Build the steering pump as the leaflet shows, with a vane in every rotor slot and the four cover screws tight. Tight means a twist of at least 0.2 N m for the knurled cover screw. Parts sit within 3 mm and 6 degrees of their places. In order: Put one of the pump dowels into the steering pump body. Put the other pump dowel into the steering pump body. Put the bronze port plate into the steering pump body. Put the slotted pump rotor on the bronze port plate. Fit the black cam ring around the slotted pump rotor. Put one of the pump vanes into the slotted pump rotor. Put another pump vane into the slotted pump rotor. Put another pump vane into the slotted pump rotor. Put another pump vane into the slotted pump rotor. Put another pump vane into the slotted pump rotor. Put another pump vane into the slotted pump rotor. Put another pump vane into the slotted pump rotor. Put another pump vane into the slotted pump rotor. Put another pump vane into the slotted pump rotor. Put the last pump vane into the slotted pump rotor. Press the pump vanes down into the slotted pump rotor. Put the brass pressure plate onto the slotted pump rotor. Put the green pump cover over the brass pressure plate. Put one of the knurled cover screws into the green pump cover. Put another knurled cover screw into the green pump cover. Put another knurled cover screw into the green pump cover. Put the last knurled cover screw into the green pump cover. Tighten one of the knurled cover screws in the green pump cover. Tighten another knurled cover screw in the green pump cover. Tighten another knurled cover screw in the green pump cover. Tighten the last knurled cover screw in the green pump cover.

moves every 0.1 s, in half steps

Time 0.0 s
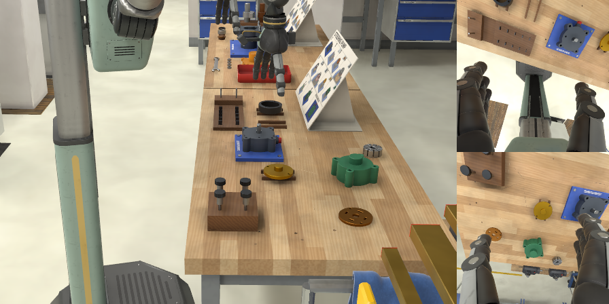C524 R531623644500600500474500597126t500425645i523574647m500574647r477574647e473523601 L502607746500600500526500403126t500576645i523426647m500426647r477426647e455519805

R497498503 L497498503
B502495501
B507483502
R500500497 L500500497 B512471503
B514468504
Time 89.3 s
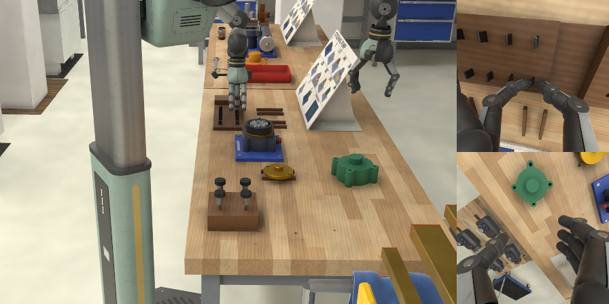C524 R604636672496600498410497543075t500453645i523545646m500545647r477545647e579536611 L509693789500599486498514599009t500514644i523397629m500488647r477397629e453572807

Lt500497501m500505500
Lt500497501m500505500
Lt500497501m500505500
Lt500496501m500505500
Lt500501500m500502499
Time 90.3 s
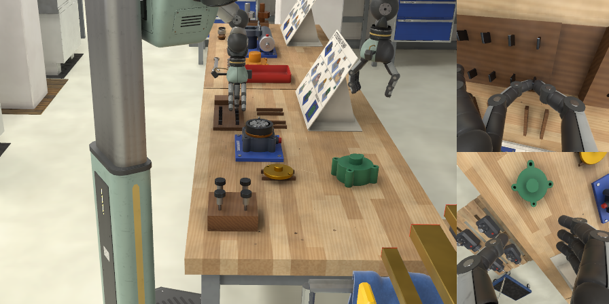C524 R605636673496600498410497543075t500453645i523545646m500545647r477545647e579536611 L509691789500599485499515599000t500508643i523403634m500495646r477403634e452572807

L501450472i500506505r500506505
L507456445i500507505r500507505
L511466420i500507504r500507504
L516472405i500506504r500505503
L515476400i500506504r500506504e546502488
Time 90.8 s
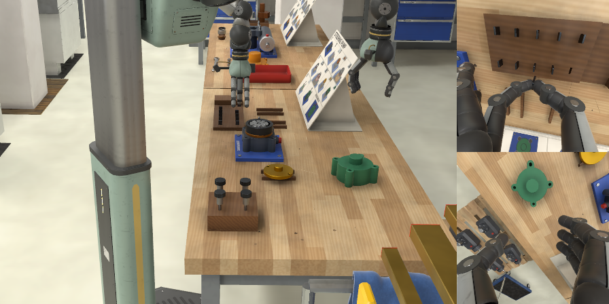C524 R604636672496600498410497543075t500453645i523545646m500545647r477545647e579536611 L512681770500599485499515599000t500508643i523412641m500495646r477412640e454569807

L514476402i500506503r500507504e552500486
L513474397i500503501r500505502
L510474394
L511474393i500503501r500502501
L511474396i500505502r500504502
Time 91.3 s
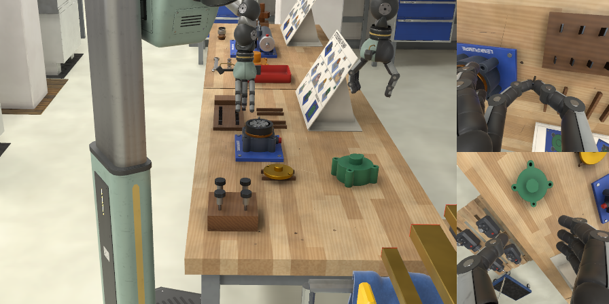C524 R604636672496600498410497543075t500453645i523545646m500545647r477545647e579536611 L515674741500599485498515599000t500508643i523419643m500495646r477419644e469571802

L514474399
L515476400e577504455
L513476397e579502448
L511474399e575504443
L512478411e564504445
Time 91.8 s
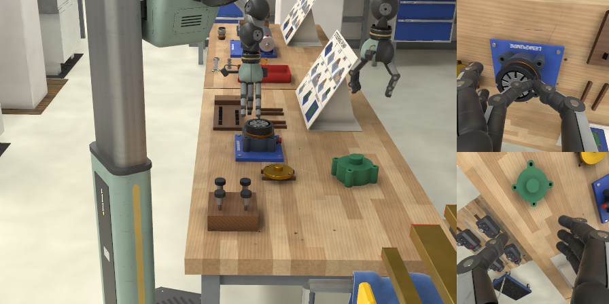C524 R605636672496600498410497543075t500453645i523545646m500545647r477545647e579536611 L519667714500599485499515599000t500508643i523422645m500495646r477422645e489572789

L509488430e551506452
L506506459
L501518486
L497514500
hold
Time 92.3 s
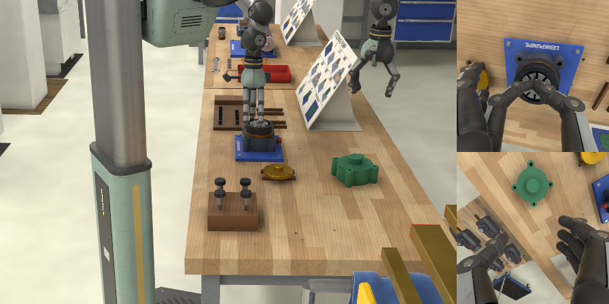C524 R605636672496600498410497543075t500453645i523545646m500545647r477545647e579536611 L521669706500599485499515599000t500508643i523422645m500495646r477422645e496575781

L497500500
hold
hold
hold
L494498503
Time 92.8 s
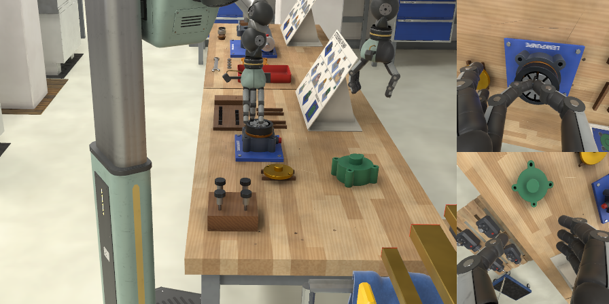C524 R605636672496600498410497543075t500453645i523545646m500545647r477545647e579536611 L521669706500599485499515599000t500508643i523422645m500495646r477422645e496575781

L491498505499500501500
hold
hold
hold
L497500500
L497504500
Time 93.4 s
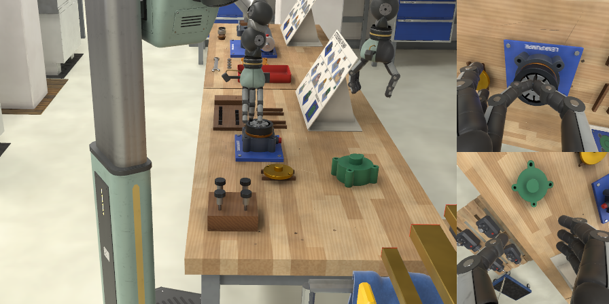C524 R605636672496600498410497543075t500453645i523545646m500545647r477545647e579536611 L520670706499599485499515599000t500508643i523422645m500495646r477422645e495575782

L496506501
L496508501
L497510500
L497510500
L497508500
